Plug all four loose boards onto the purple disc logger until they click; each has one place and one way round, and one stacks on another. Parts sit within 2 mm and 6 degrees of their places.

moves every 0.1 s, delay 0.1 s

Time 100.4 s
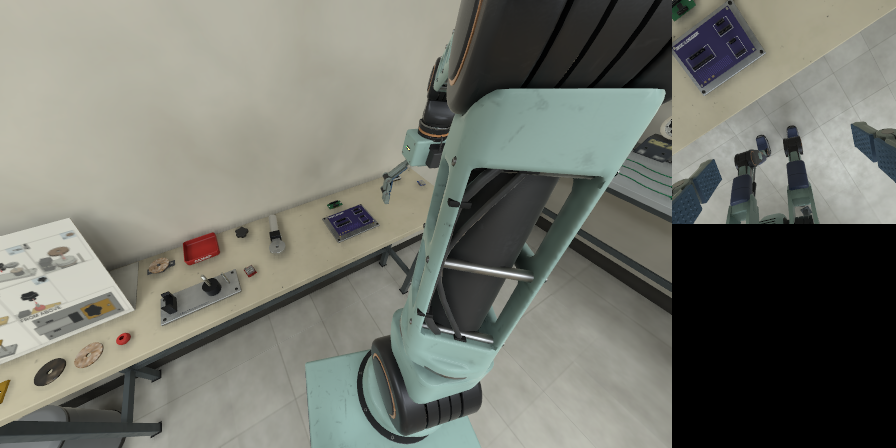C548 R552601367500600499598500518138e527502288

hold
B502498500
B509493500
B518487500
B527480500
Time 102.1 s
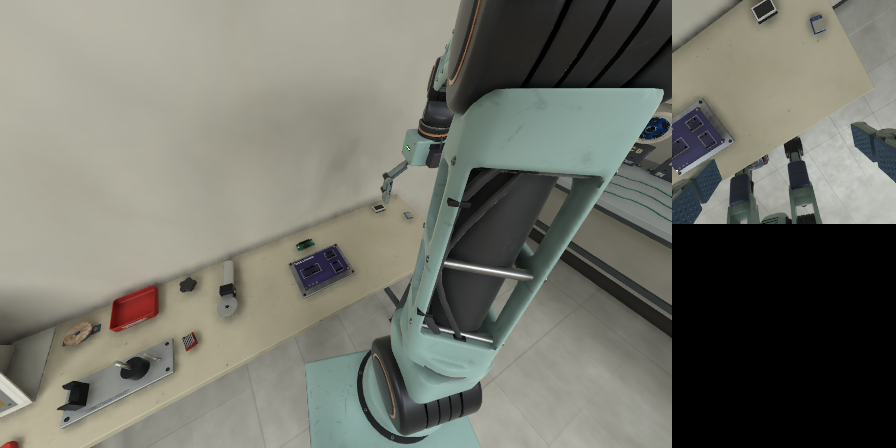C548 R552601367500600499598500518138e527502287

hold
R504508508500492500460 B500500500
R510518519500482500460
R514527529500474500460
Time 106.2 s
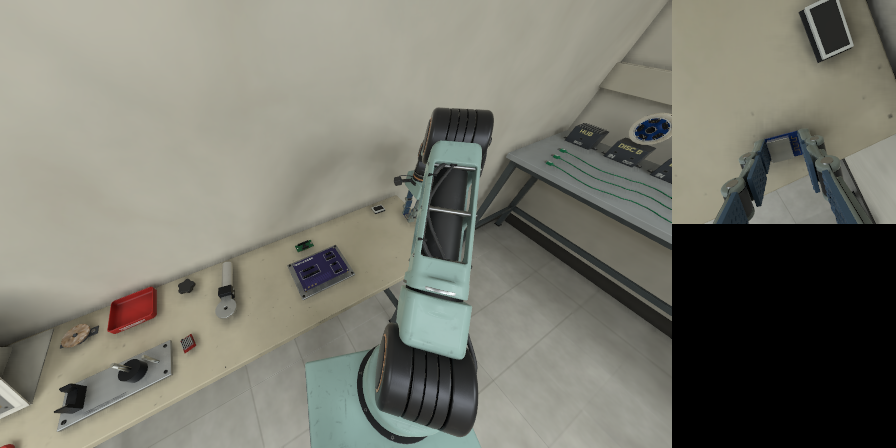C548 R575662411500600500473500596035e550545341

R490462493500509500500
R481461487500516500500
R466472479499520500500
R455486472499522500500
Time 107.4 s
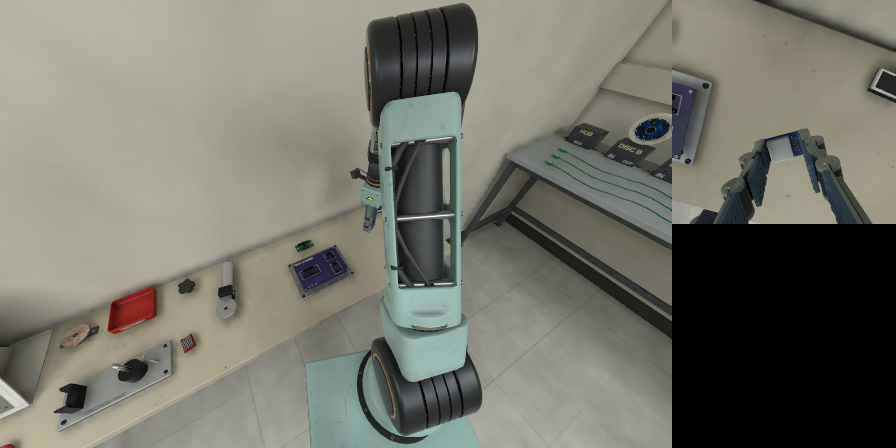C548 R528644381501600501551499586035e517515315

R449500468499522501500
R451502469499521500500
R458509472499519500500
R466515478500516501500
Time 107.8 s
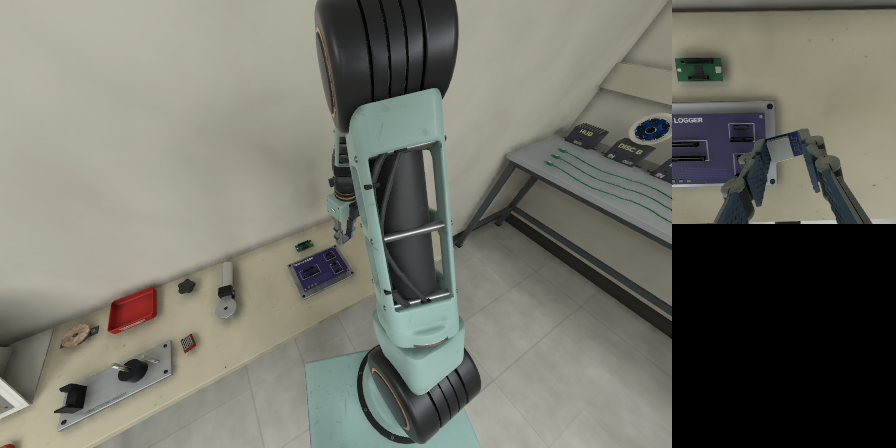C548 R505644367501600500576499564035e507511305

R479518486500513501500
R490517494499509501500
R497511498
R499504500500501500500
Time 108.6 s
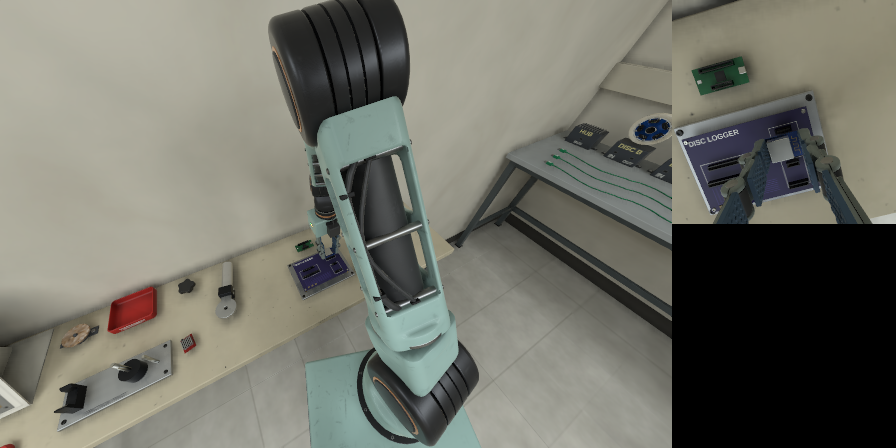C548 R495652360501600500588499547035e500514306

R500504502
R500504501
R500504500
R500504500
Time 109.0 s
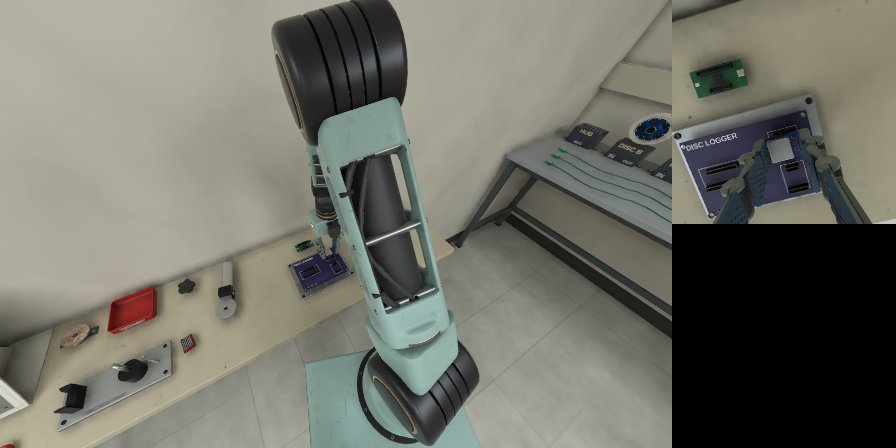C548 R495654361500600500588500547035e501515307

R500505500
R500506500
R500507500
R500509500
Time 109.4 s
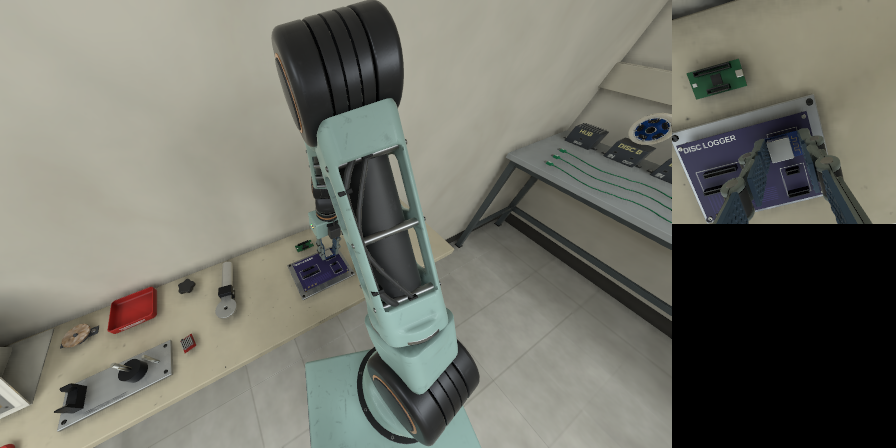C548 R495655361500600500588500547035e500515308

R500509500
R500509500
hold
hold
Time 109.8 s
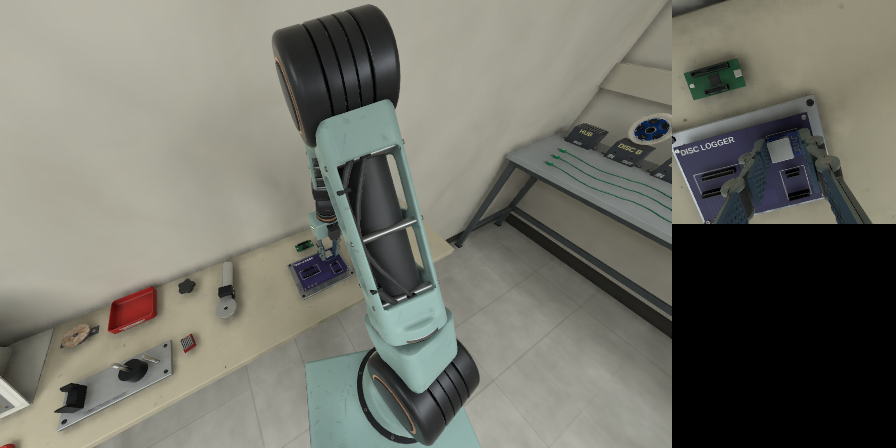C548 R495657362500600500588500547035e500516310

R500503500
R500500500
R500499500
hold
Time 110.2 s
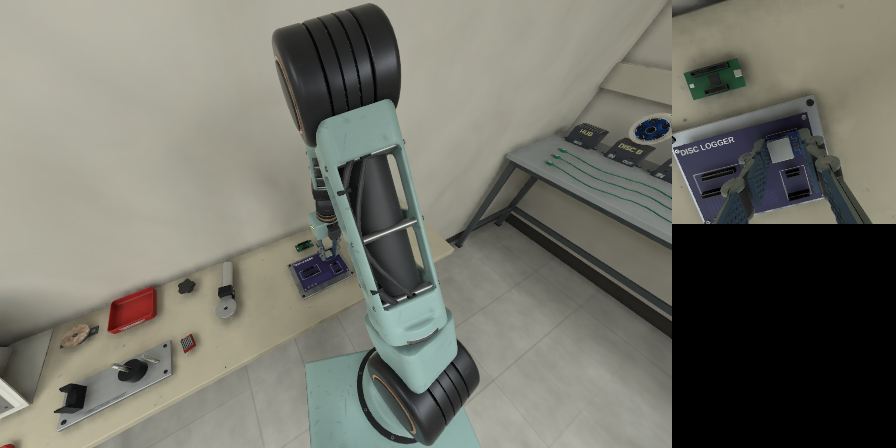C548 R495656361500600500588500547035e500516309

hold
R500499500500500500517
hold
hold
hold
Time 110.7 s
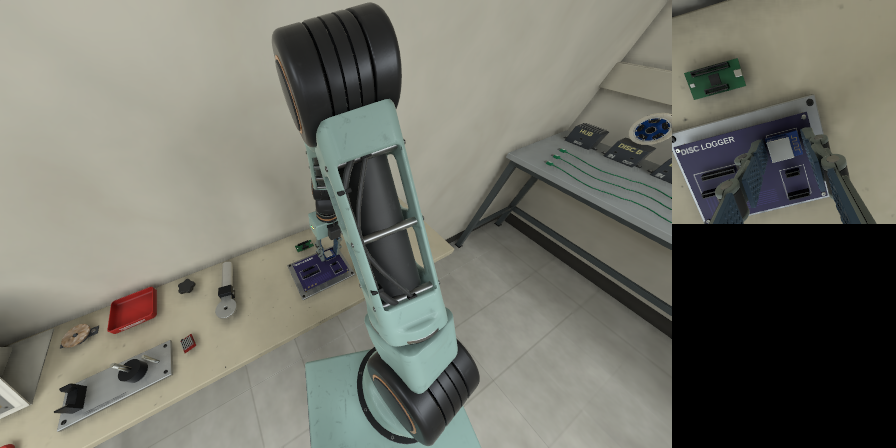C548 R495656361500600500588500547049e500516309

hold
hold
R500493500
R500481500
R496475502500509500500
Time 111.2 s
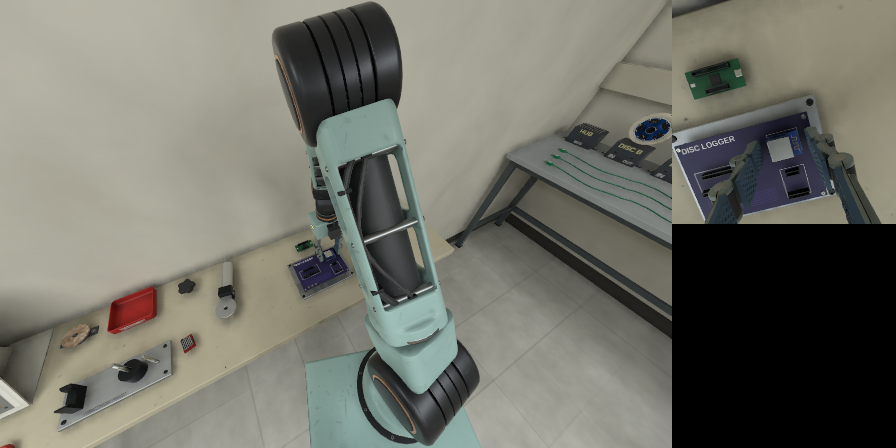C548 R495655361500600500588500547052e500515308

R490476505500524500500
R483482508500534500500e484501489
R477488512500539500500
R474495514499541500500
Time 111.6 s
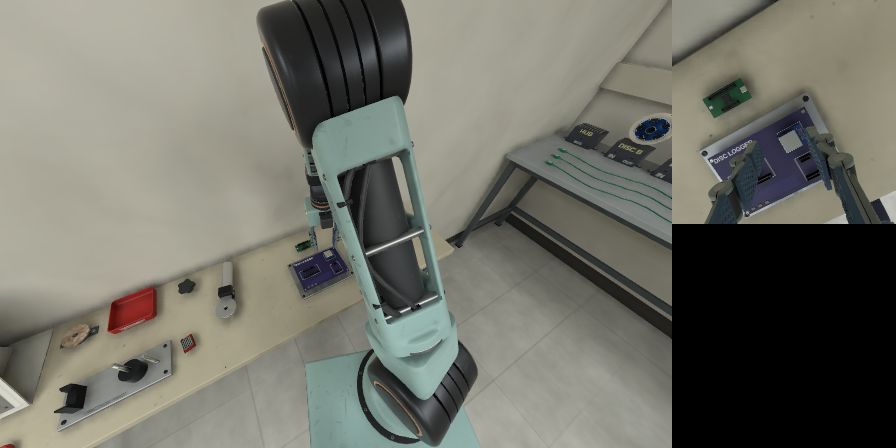C548 R491645363500600500598500518052e498512301

R473499515500541501500
R473503514500542501500
R474507513500541500500
R478513512500538500500
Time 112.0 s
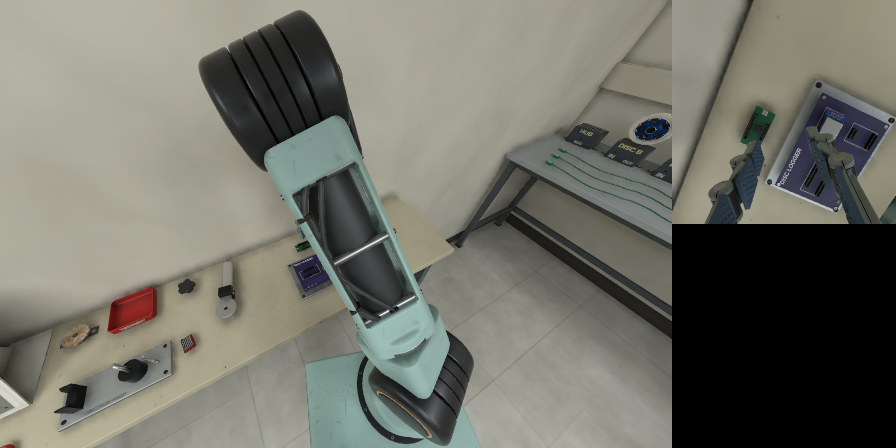C548 R479644369500600500590500456052e487518302

R484517508501534501500
R491517505501528501500e482515502
R497513502500521500500
R499509501500512500500
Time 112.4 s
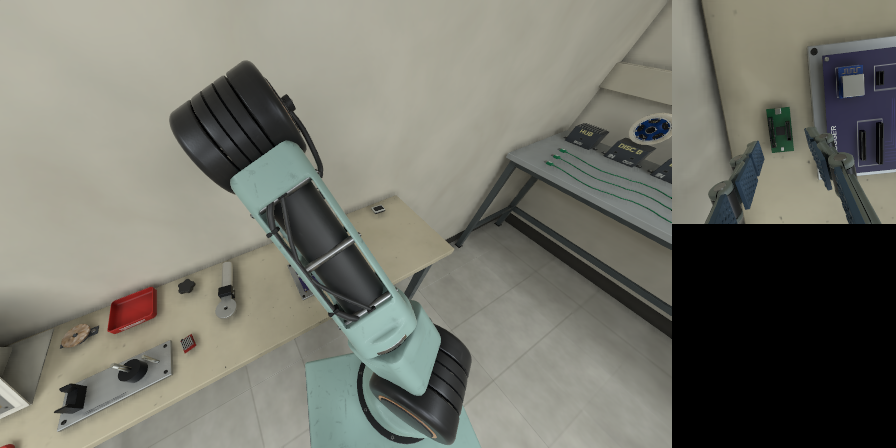C548 R472650373500600500556500417052e477526304

hold
hold
hold
hold
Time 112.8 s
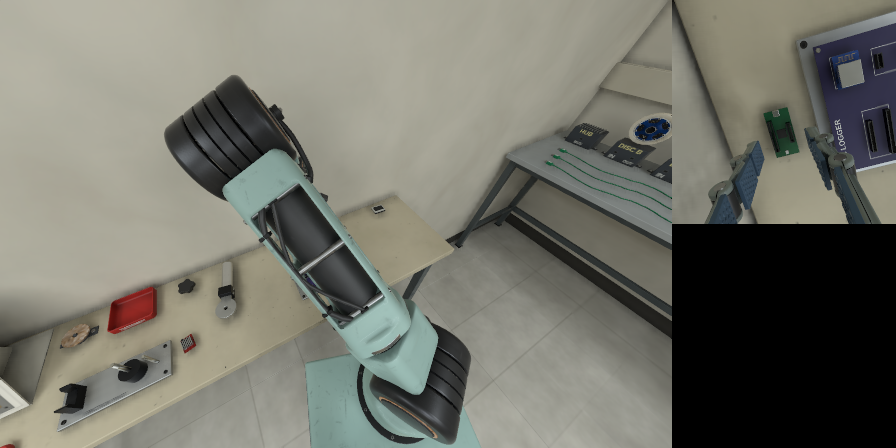C548 R472653373500600500547500412052e475528305

R500508501
R501516502
R501518503
R501517502
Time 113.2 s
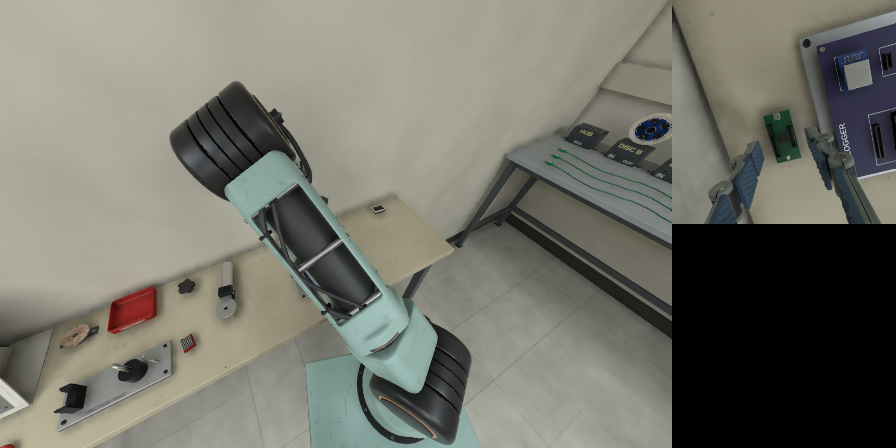C548 R472657374500600500547500412052e475530306

R500512501
R500508500
R500504500
hold
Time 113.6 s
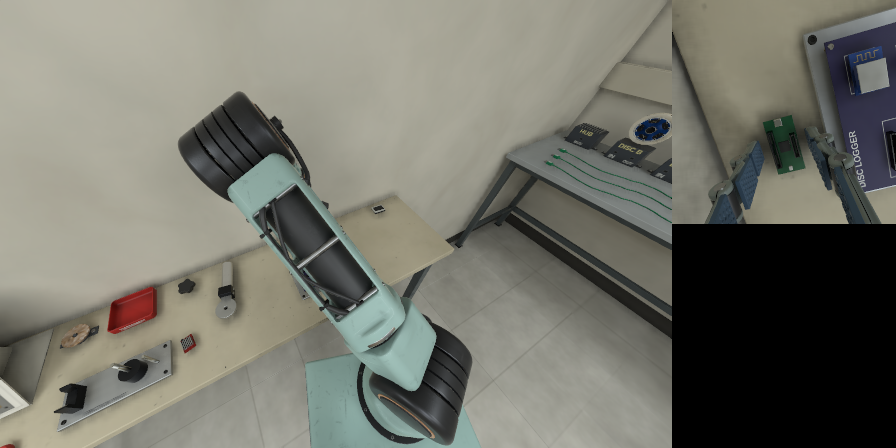C548 R472662374500600500547500412052e474533309

hold
R500500500500500500460
R500500500500500500460
R500500500500500500460
R500500500500500500460
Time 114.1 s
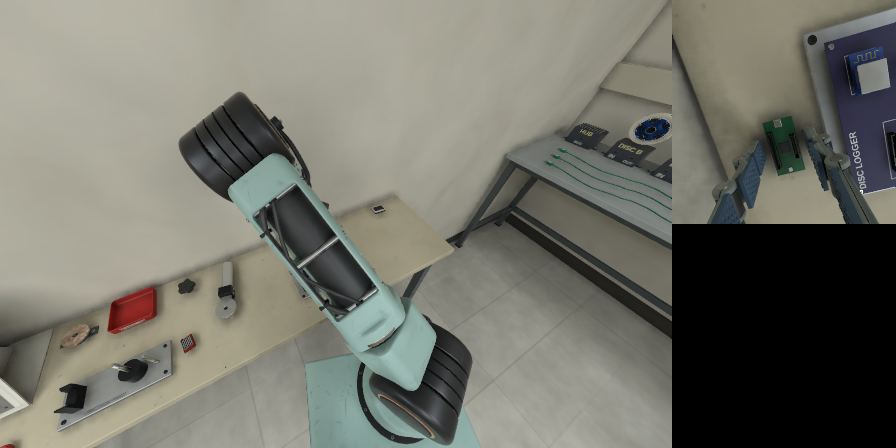C548 R472662374500600500547500412036e474533309

R500500500500500500468
hold
hold
hold
R500488500500499500500
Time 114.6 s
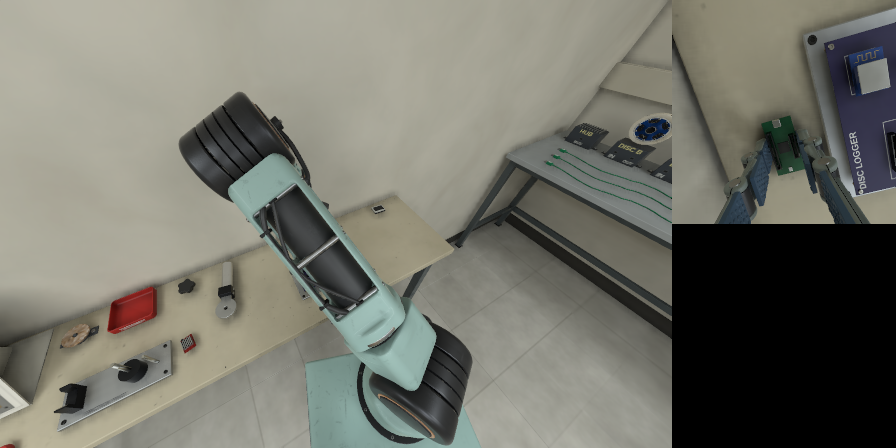C548 R472662374500600500547500412031e474533309

R500478499500495500500
R500477498500482500500
R501481498500469500500
R501483496500463500500
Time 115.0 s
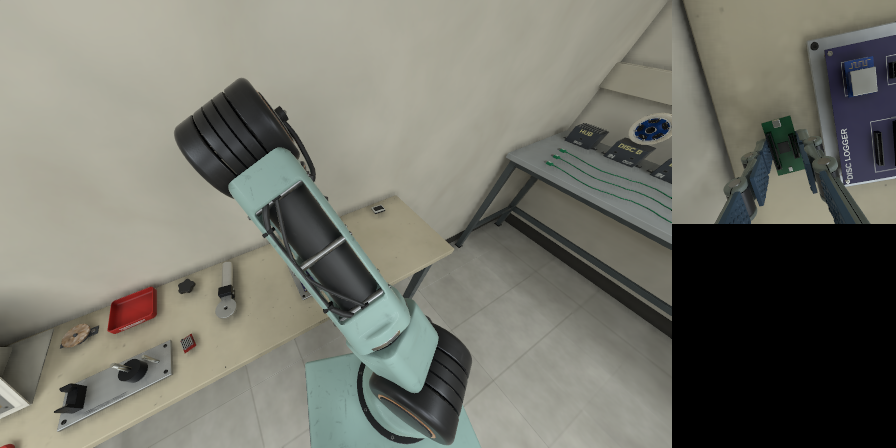C548 R472655374500600500558500418031e477528307

R502483493500461500500
R503485490500460500500e516485493
R503487488500460500500
R503490485500459499500
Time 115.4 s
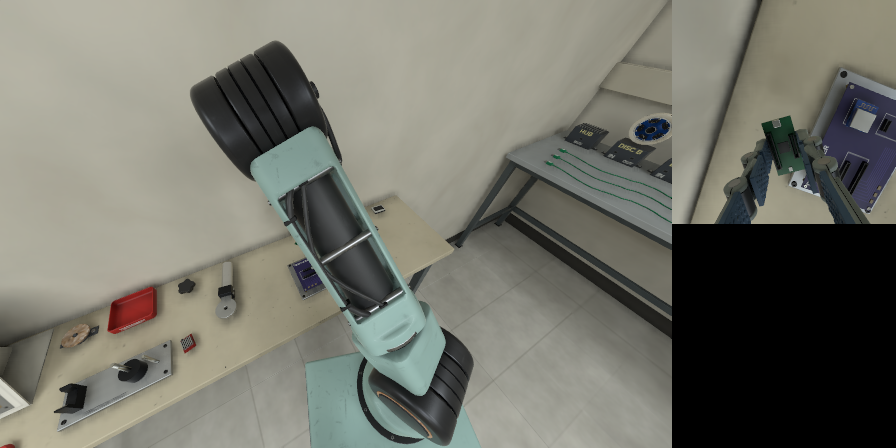C548 R473648371499600500593501464031e484521304

R505492484500459499500
R505494483500460500500
R505496482500460500500
R505498482500460500500
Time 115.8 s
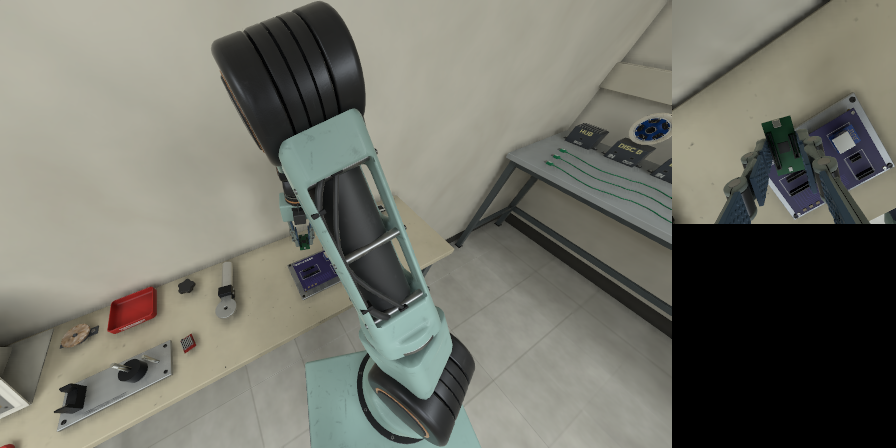C548 R475644364499600500597501526031e493515301

R505500482500459499500
R504501483500460499500
R504502482499460500500
R505503482499461500500
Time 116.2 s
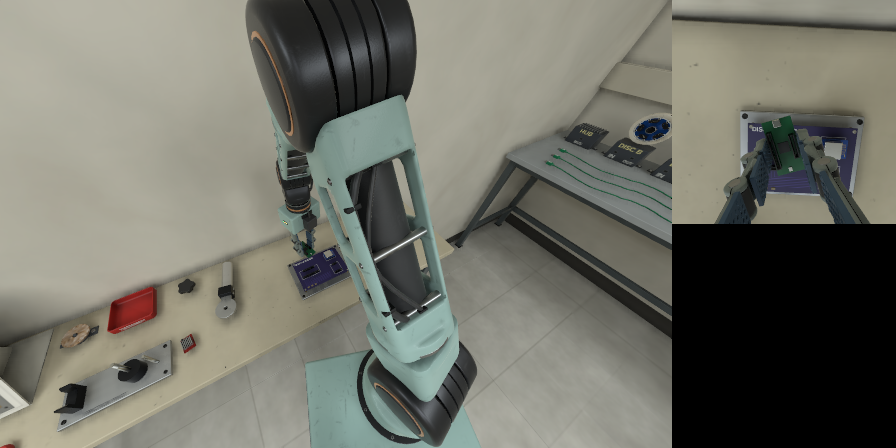C548 R477644356500600500563500577031e500511299

R505505482500460500500
R504508483500459500500
R504510486500460500500e504499501
R503511490500464500500
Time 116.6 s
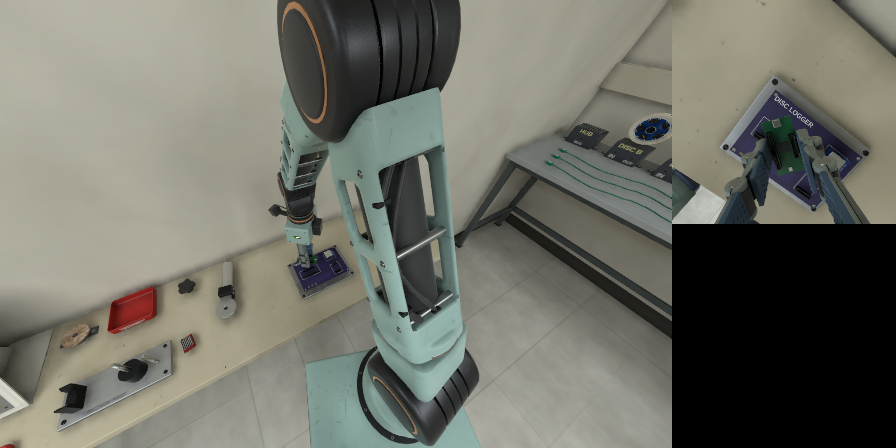C548 R479646349500600499507501600031e505509298

R501512493500469500500
R501510497500477500500
R501507499500484500500
R500504499500491500500
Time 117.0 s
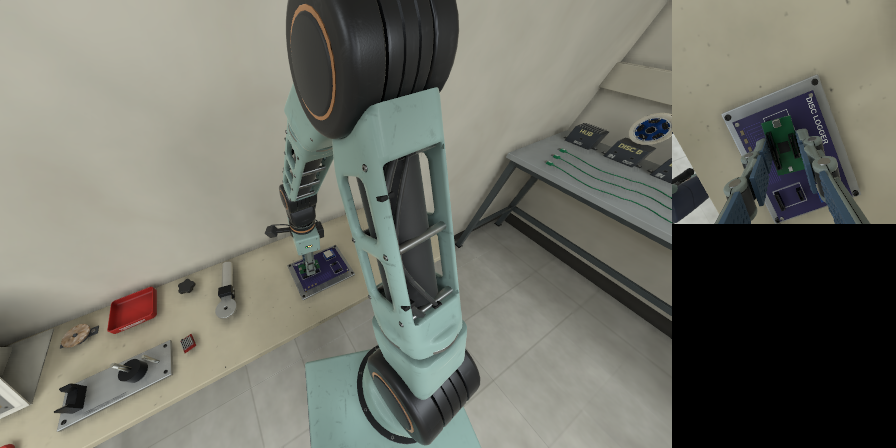C548 R479651345500600499461501592031e506510301

hold
R500500500
hold
hold
R500504501501500499500
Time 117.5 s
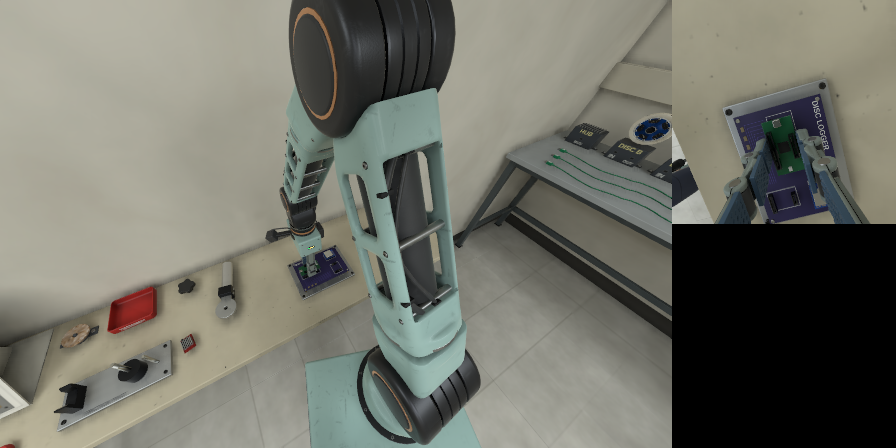C548 R479652345500600499454501589031e506510302

R500507501
R500508501
R500506500
R500505500
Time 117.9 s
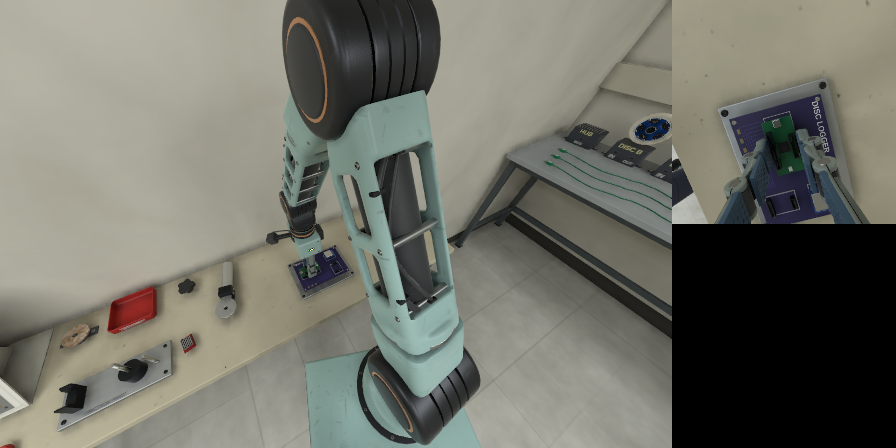C548 R480655346501600500454501589031e504511303

R500506500
R500507500
R500509500
R500509500
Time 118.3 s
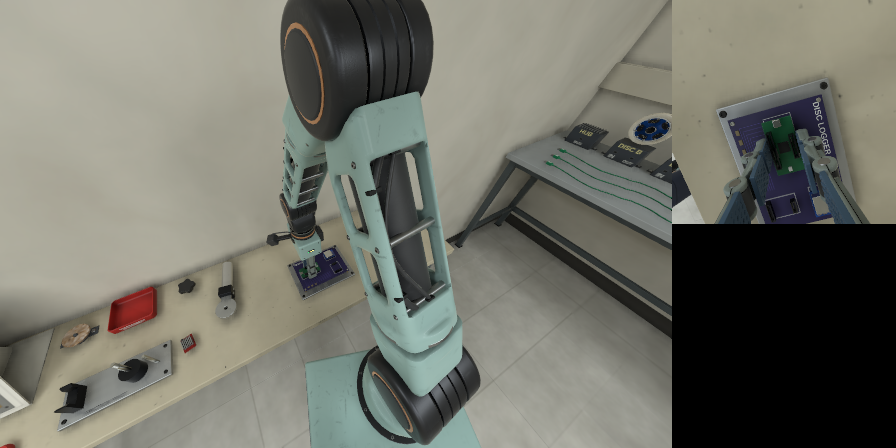C548 R479656346501600500454500589031e503512305

R500509500
hold
hold
R500503500
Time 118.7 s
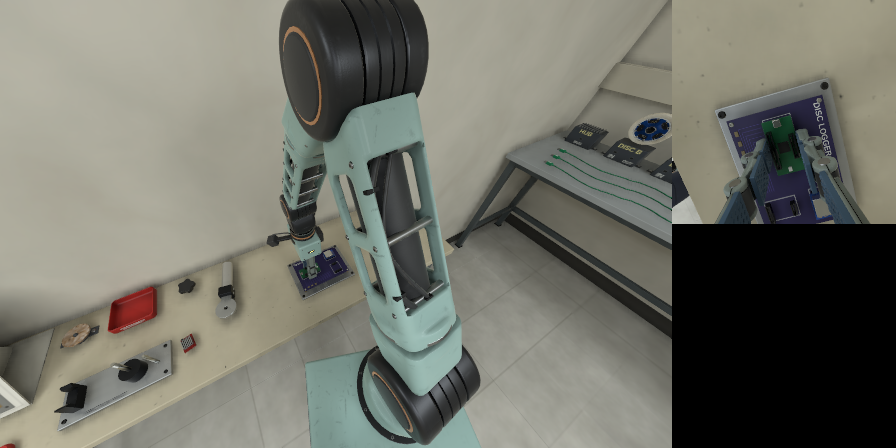C548 R479657346501600500454500589031e503513305

R500500500
R500499500
hold
hold
R500499500500500500513
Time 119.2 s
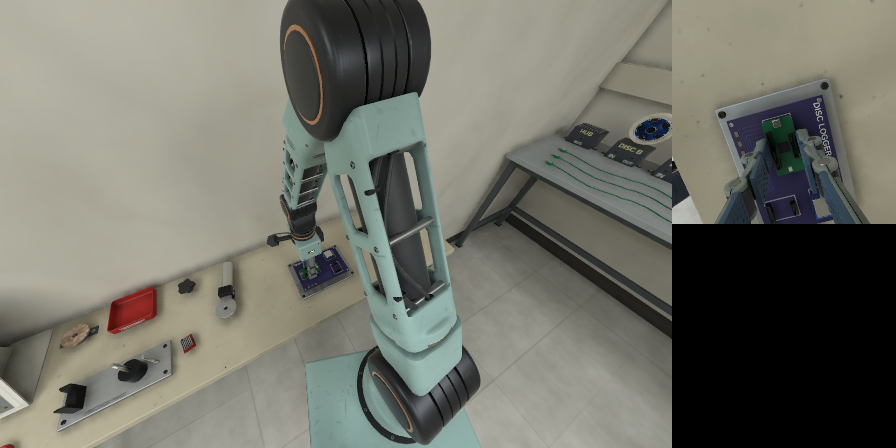C548 R480656345501600500454501589031e503512305

hold
hold
hold
R500493500
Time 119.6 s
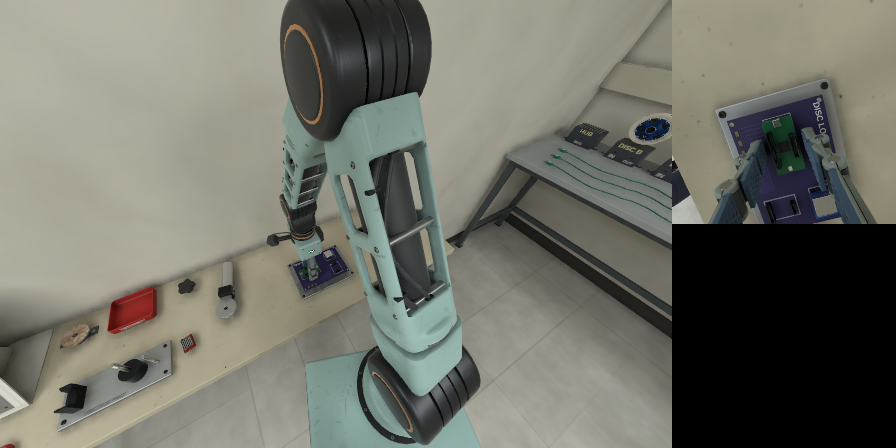C548 R479656346501600500454501589044e503512305

R500482500
R492474494500505500500
R478472485500513500500
R465479476500518500497
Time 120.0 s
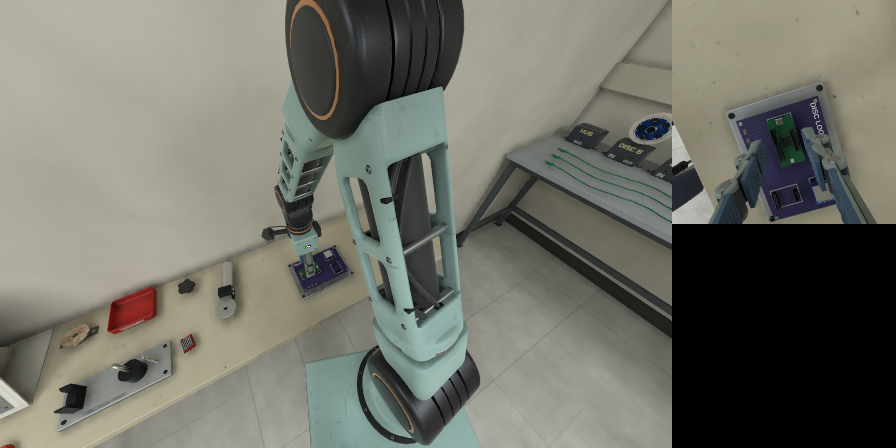C548 R477648344501600500459500591044e505509299

R456489470500521500500
R453498468499521500500
R451501467499522501500
R452501467499522501500
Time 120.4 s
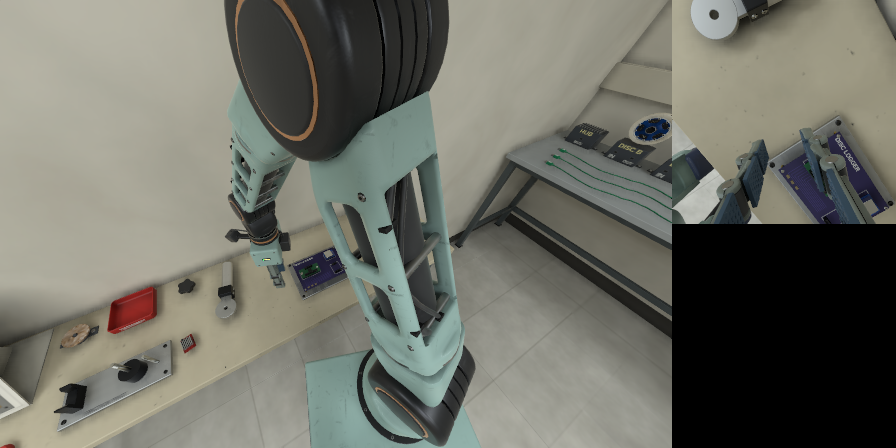C548 R458643331501600500489500599041e500507291

R452500467499521501500
R451500466500522501500e474508484
R452500467500522500500e474509482
R452500467499522501500e474510483
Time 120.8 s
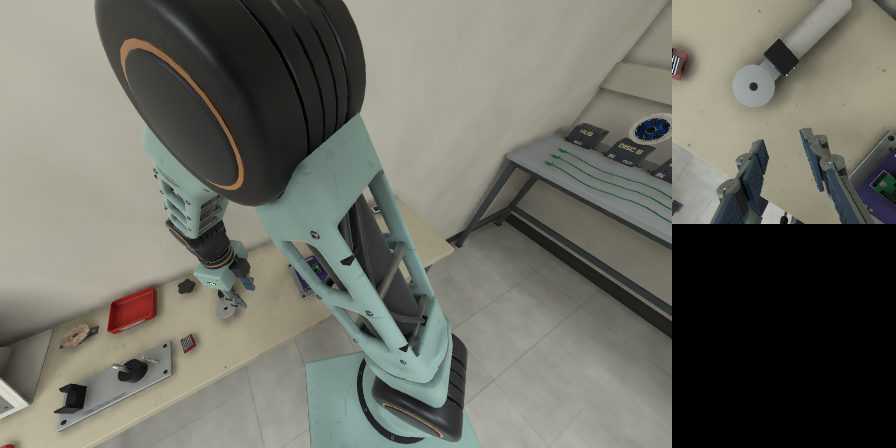C548 R436644316501600500522499598041e490510284

R452500467499522501500e474511484
R452501467500521501500
R451502467500521501500
R456507470500521501500
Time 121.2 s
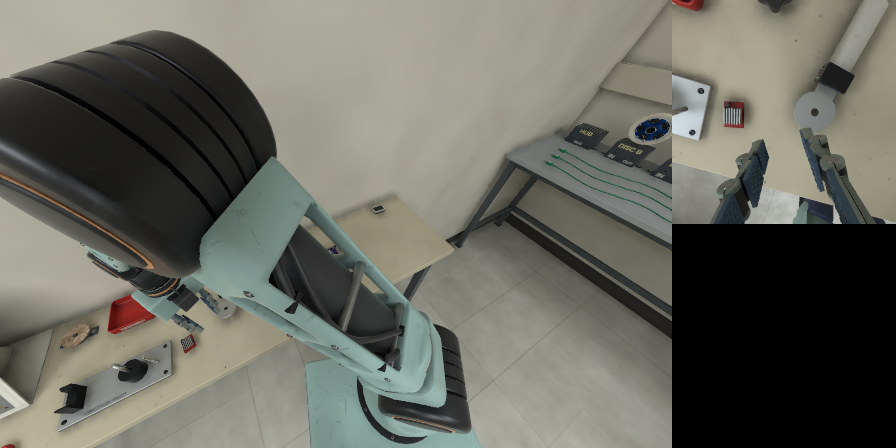C548 R415644302501600500553499585041e478516277

R464514476500518501500
R475520483500514501500
R487521492500511501500
R496515498500507501500
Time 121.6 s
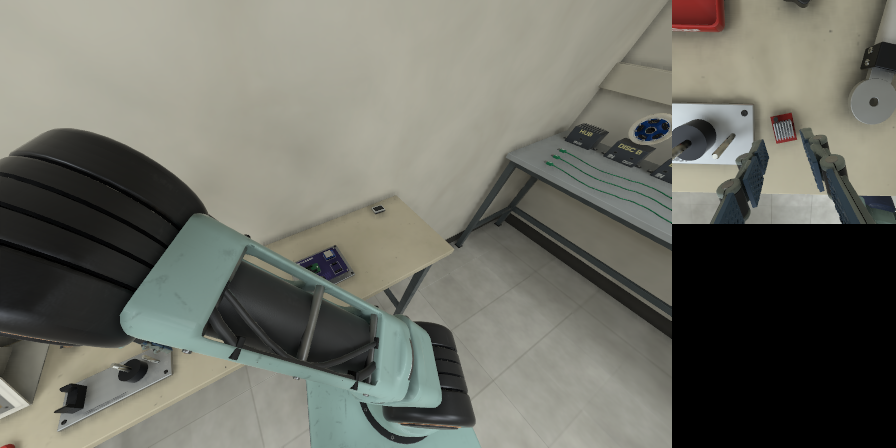C548 R401651292501600501572499569041e466524271

hold
hold
R500500500
hold
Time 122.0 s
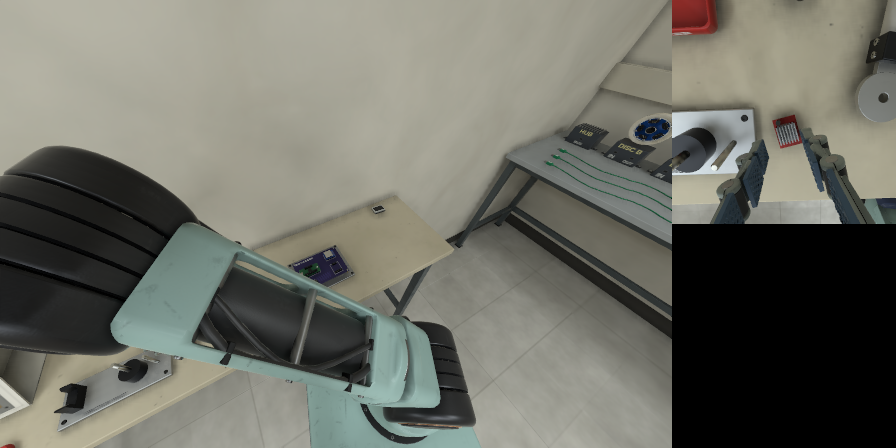C548 R401653292500600501575499566041e464526270

R500504501
R501511503
R502516504499499500500
R501517504
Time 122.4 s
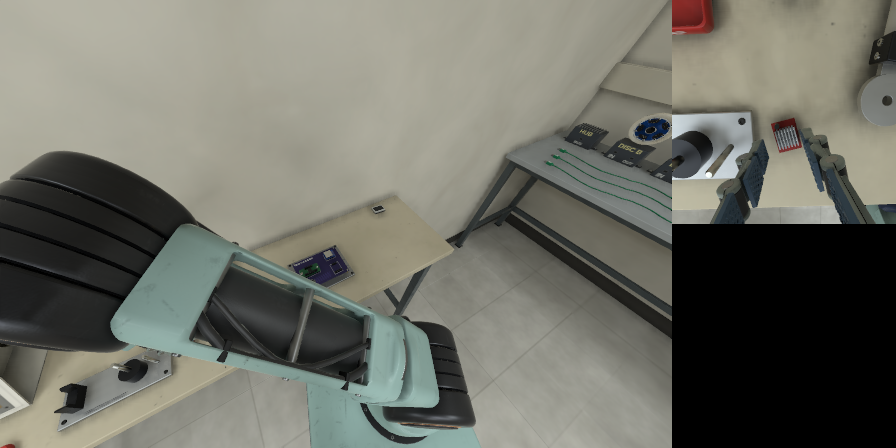C548 R401657293500600500575500566041e463527271

R501515503
R500510500
R500505500
R500502500
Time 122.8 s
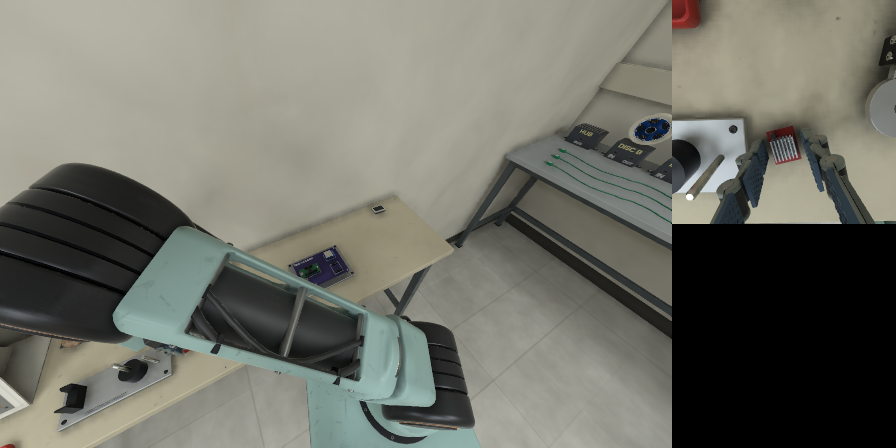C548 R401662294500600500575500567041e461530273

hold
R500500500500500500460
hold
hold
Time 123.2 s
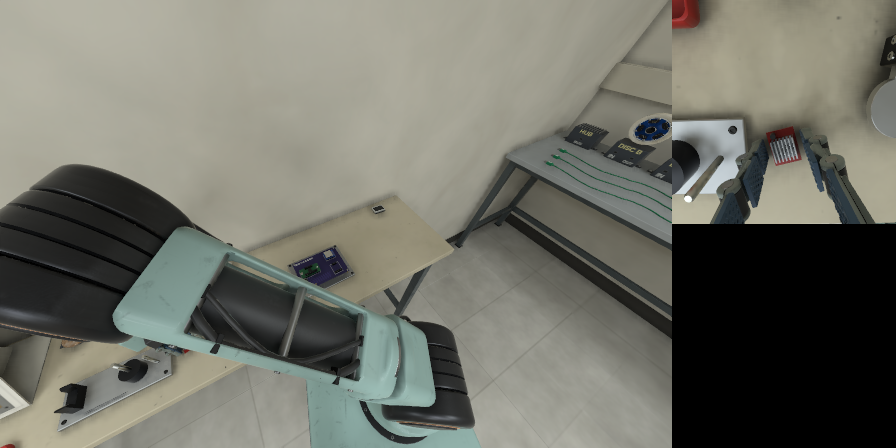C548 R401662294500600500575500567039e460531273

hold
hold
hold
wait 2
R500489500
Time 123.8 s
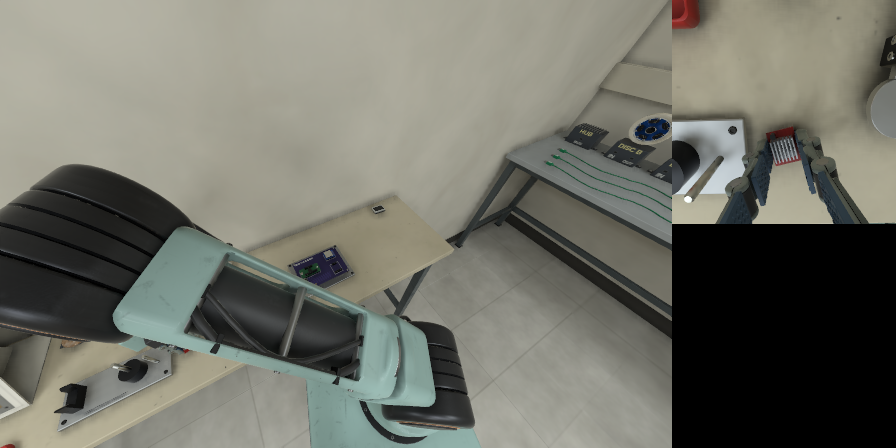C548 R401662294500600500575500567029e460531273

R501477501
R507466503500501500500
R514462507500502500500
R526470515500503499500
